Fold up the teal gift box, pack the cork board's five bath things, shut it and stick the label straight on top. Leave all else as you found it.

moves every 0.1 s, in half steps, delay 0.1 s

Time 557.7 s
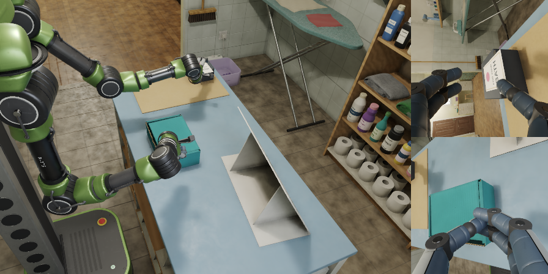C543 R489714463526576559535550421000t500502641i512500644m488500644e401714408 L509722608528526593492597476045t500531645i512469646m488469646e413693531

L511554556t500496500i500505500m500505500
L510518554t500498501i500503501m500503501
L509504544t500500502i500501501m500501501
L504498526t500500502i500501501m500501501
Lt500497501i500504501m500504501
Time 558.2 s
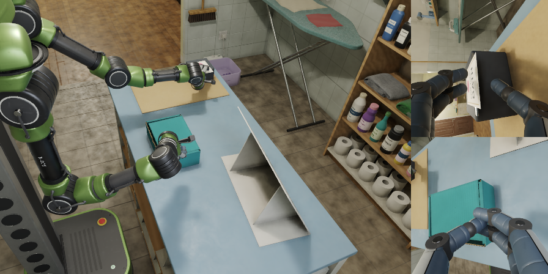C543 R489714463526576559535550420000t500502641i512500644m488500644e401714408 L512735619527525593493597476030t500524645i512476646m488476646e420685537

Lt500496501i500504501m500504501
L497498499t500495500i500505500m500505500
Lt500494500i500506500m500506500
Lt500494500i500506500m500506500
Lt500495500i500506500m500506500
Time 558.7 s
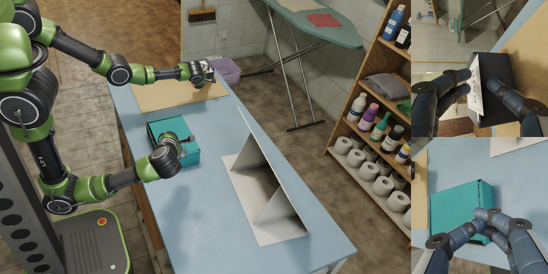C543 R489714463526576559535550421000t500502641i512500644m488500644e401714408 L512735620528526593492597475019t500518646i512482647m488482647e421683538

Lt500494500i500506500m500506500
Lt500494500i500506500m500506500
Lt500494500i500506500m500506500
Lt500494500i500506500m500506500
L497498499t500495498i500505498m500505498
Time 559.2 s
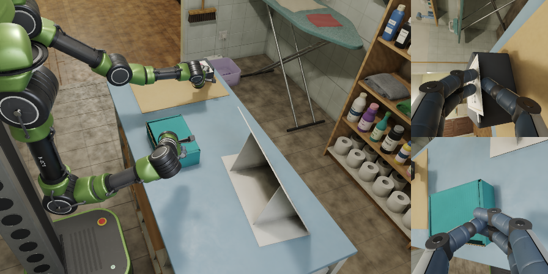C543 R489714463526576559535550421000t500502641i512500644m488500644e401714408 L512735620528526593493597475003t500510646i512490647m488489647e421683538

L499492496t500485491i500513493m500513493
L501482491t500476484i500521488m500522488
L506464478t500473481i500524486m500524486
L513446463
L525426443t500476484i500523488
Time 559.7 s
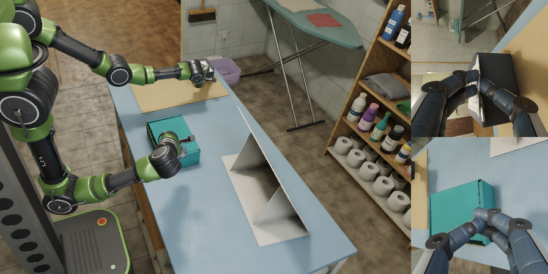C543 R489714463526576559535550420000t500502641i512500644m488500644e401714408 L512732619528526593492597475000t500504643i512493646m488493646e420684537

L528414429
L514402426
L493396428500502500500
L472410417498514501500
L456436399498528501500
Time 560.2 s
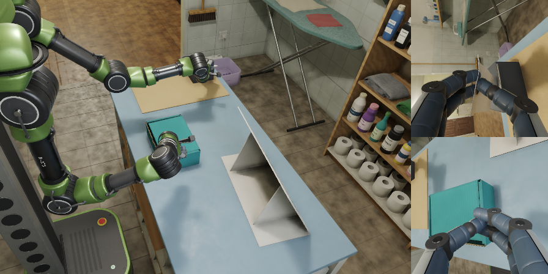C543 R489714463526576559535550421000t500502641i512500644m488500644e401714408 L516715606528526592492597475000t500504643i512493646m488493646e420687531

L446466384497540499500
L439484378497546499500
L439494376495552498500
L440496375495556498500
L442498373496560495500
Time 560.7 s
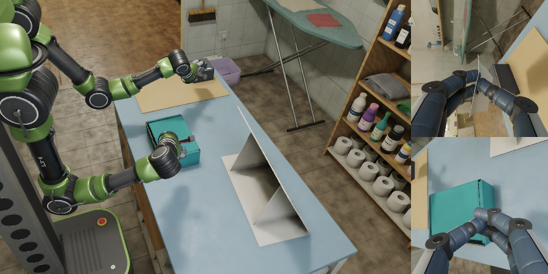C543 R489714463526576559535550421000t500502641i512500644m488500644e401714408 L506707583552529581486596475000t500504643i512493646m488493646e401702521

L443498372495564493500
L444500374494568491500
L445500376494572490500t500477486i500524487m500524487
L447500375495572487500
L449500374495572487500
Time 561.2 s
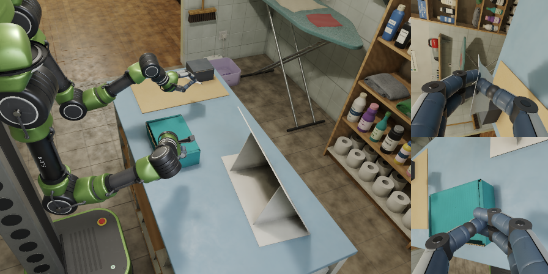C543 R489714463526576559535550421000t500502641i512500644m488500644e401714408 L495707556583529548479596479000t500504643i512493646m488493646e377712514

L450500373497568486500
L450500373497566486500
L450500373499562486500
L449500374499558487500
L449502374499554487500
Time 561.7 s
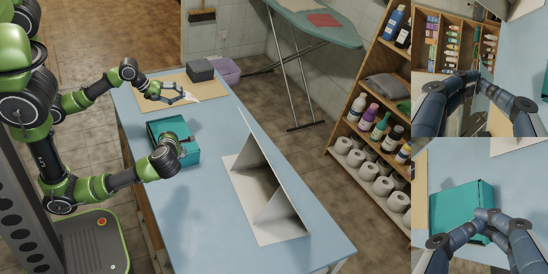C543 R489714463526576559535550421000t500502641i512500644m488500644e401714408 L484707526598520499480597488000t500504643i512493646m488493646e355713509

L451510375500548489500
L454532383501538491500
L460552398502528493500
L471548432500516496500
L484528465
